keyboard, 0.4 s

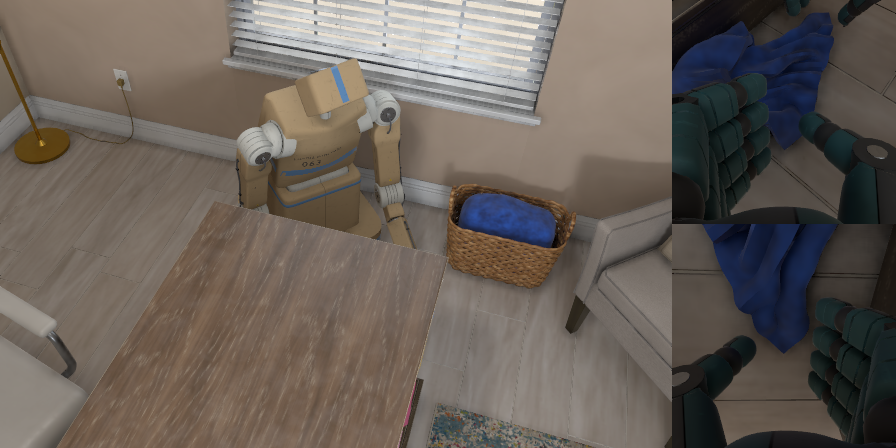R -148 2089 1399, -1 100 -3, -30 -3 -95, 57, tips 0 -43 180, 43 40 184, 14 40 184, -14 40 184, -43 40 184. L 109 2050 1416, -71 65 -27, -36 0 93, 30, tips 0 29 180, 43 -26 183, 14 -26 183, -14 -26 183, -43 -26 183. Camera 2145, 0 73 68, 100 0 0

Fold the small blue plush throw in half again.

R> f16 L> z2
